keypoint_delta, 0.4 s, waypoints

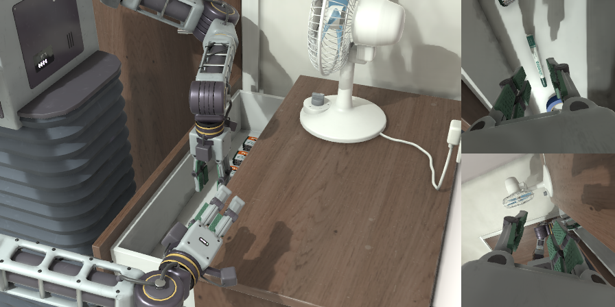R -34 703 844, 38 0 93, -53 82 22, 50. L -63 899 1179, 0 100 0, 93 0 -37, 42. Camera 1770, -1 57 82, 100 2 0

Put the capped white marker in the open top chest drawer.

R500500500 L502421499499501501499501501
